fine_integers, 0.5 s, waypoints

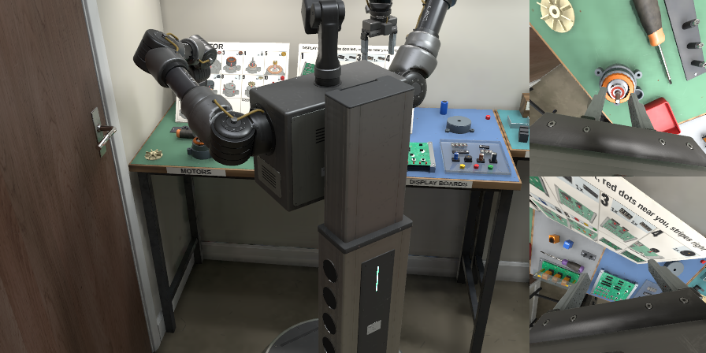R 431 -467 272, 0 0 -100, 0 -100 0, 102. L 592 131 88, 0 0 -100, 13 -99 0, 39. Base. Camera -1075 784 962, 76 -40 -51, -49 -87 -4
43101,-46747,27213,31406,9,-22,10203,59181,13092,8763,-31329,-2005,-48,3910,0,0,0

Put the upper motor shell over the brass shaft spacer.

36250,-55702,20168,31417,-5,-1,10000,55704,15924,17779,-31316,-1992,-49,3910,-3,0,-2
